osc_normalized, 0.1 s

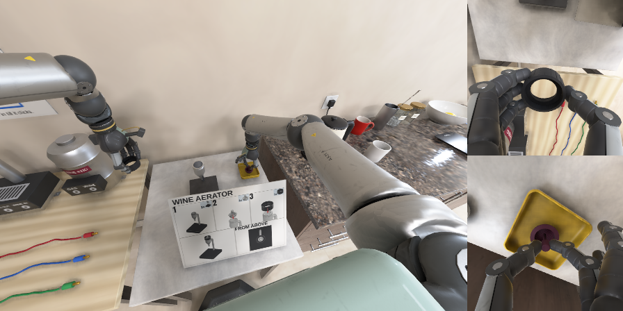R 678 -281 50, 0 0 -100, 87 50 0, 8, tips 0 -13 144, 23 78 145, 0 12 146, -23 78 145. L 602 226 319, 0 0 -100, -100 5 0, 51, tips 0 33 144, 23 -28 146, 0 -36 147, -23 -27 145. Base. Camera 135 -23 734, 68 -20 -71, -29 -96 0

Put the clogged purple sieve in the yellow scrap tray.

[0.000, 0.000, 0.000, 0.000, 0.000, 0.000, 0.87, 0.000, 0.000, 0.000, 0.000, 0.000, 0.000, 0.000, 0.000, 0.000, 0.000, 0.000, 0.000, 0.000, 0.000, 0.000, 0.000, 0.000, 0.000, 0.43, 0.000, 0.000, 0.000, 0.000, 0.000, 0.000, 0.000, 0.000, 0.000, 0.000, 0.000, 0.000, 0.000, 0.000, 0.000]
